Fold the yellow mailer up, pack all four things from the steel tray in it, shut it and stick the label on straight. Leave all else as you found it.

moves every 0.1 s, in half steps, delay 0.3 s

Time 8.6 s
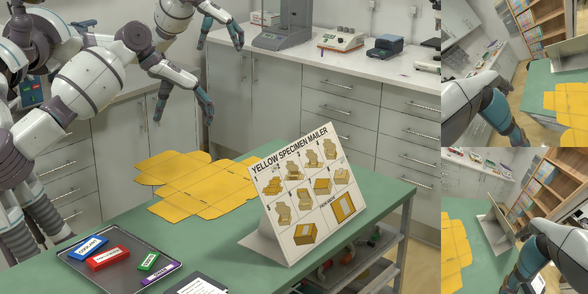C525 R471659639500600500599500486119t521487652i530630654m506630655e366658579 L498654793500600500401500514119t521513652i530370654m506370654e426678865

B504531474
B505533472
B505535471
B505536470
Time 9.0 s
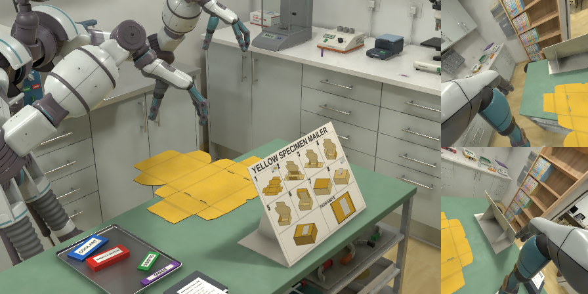C525 R467659640500600500598500480119t521487652i530630654m506630655e358658587 L503653792500600500402500520119t521513652i530370654m506370654e438678869

B505538468
B506540466
B506541465
B506541465
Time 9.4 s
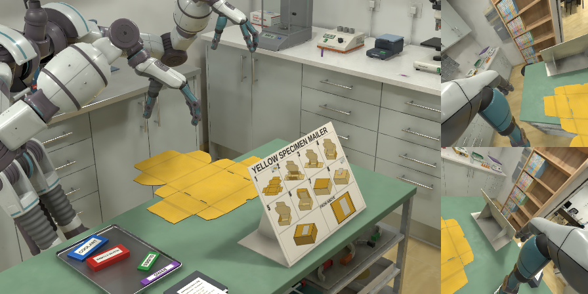C525 R462659642500600500596500472119t521487652i530630654m506630655e349658598 L511653790499600500404500528119t521513652i530370654m506370654e452678872

B506542465
B506542464
B506543464
B506542464
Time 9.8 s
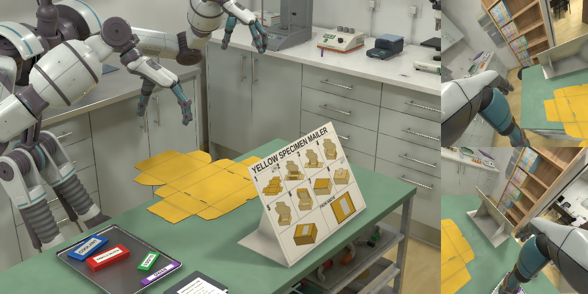C525 R457659644500600500593500463119t521487652i530630654m506630655e340658612 L520653788499600500407500538119t521513652i530370654m506370654e470678875

B506542464
B506541465
B506541466
B506540467
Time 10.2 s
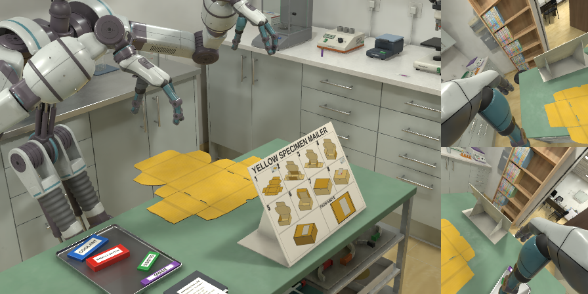C525 R451659648500600500588500453119t521487652i530630654m506630655e331658627 L529653784499600500412500547119t521513652i530370654m506370654e487678875

B506538467
B505536469
B505535471
B504533472
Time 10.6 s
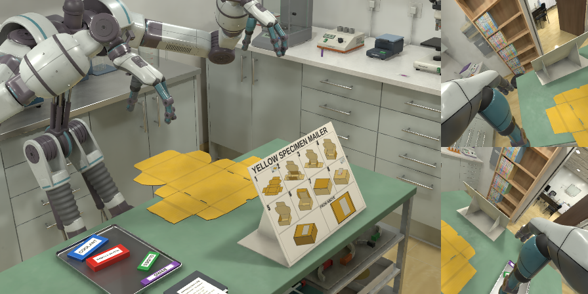C525 R447659651500600500584500445119t521487652i530630654m506630655e325658642 L537653779499600500417500555119t521513652i530370654m506370654e504678874

B504531474
B504528476
B503525479
B503523481
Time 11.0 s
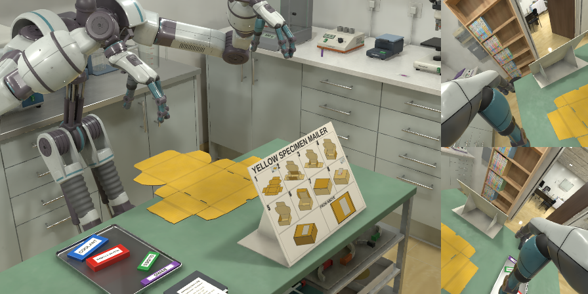C525 R443659654500600500579500438119t521487652i530630654m506630655e321658655 L543653774499600500421500562119t521513652i530370654m506370654e518678872

B502520483
B502517485
B502514488
B502511491
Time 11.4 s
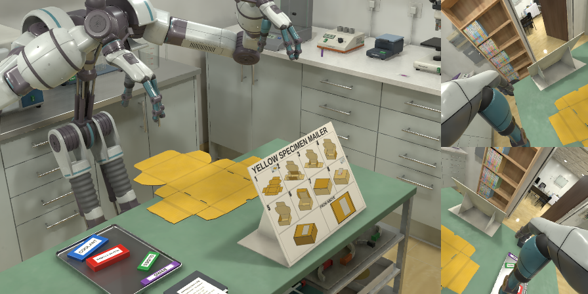C525 R441659657500600500575500434119t521487652i530630654m506630655e319658664 L548653771499600500425500566119t521513652i530370654m506370654e528678871

B501507494
B500504496
hold
hold
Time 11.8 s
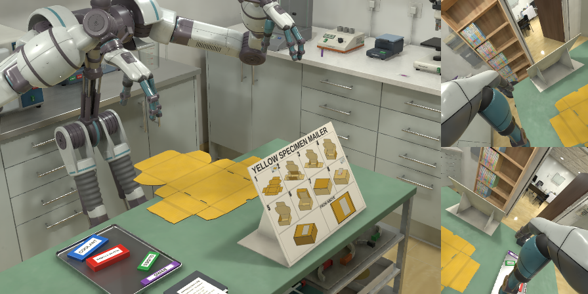C525 R439659659500600500573500431119t521487652i530630654m506630655e318658669 L550653769499600500427500569119t521513652i530370654m506370654e533678869

hold
hold
hold
hold
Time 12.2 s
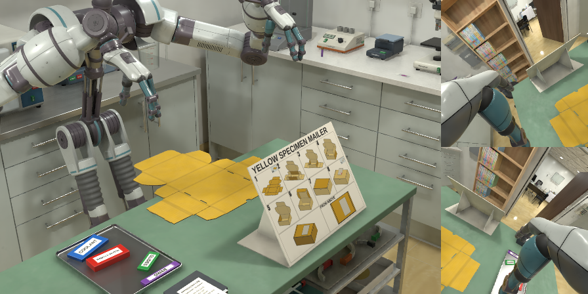C525 R439659659500600500573500431119t521487652i530630654m506630655e318658669 L550653769500600500428500569119t521513652i530370654m506370654e533678869

R501502502502500499500
R503504508504500499500
R506510513508500497500
R509514518511498498500
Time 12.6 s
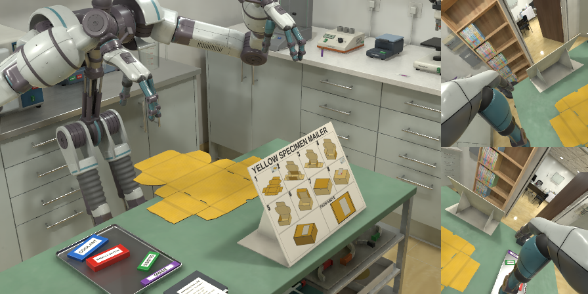C525 R439659659500600500573500431119t521487652i530630654m506630655e318658669 L550653769499600500428500569119t521513652i530370654m506370654e533678869

R511520524515498497500e496502501
R513520530518498495500e494500502
R514524536523500494500e494502502
R516526542527500494500e495506503
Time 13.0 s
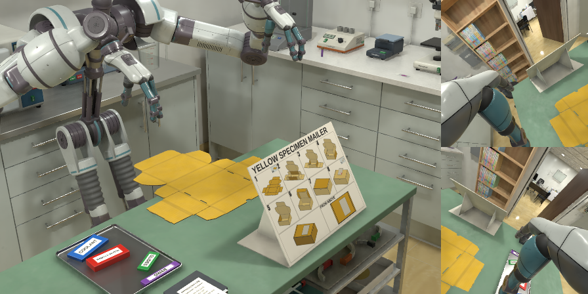C525 R440661662501600506573503432119t521487652i530630654m506630655e318660669 L550653769500600500428500569119t521513652i530370654m506370654e533678869

R519528547532500493500e495508503
R518528553533502492500e495510503
R520532559539502493500e492512503
R519530564543504493500e492512503
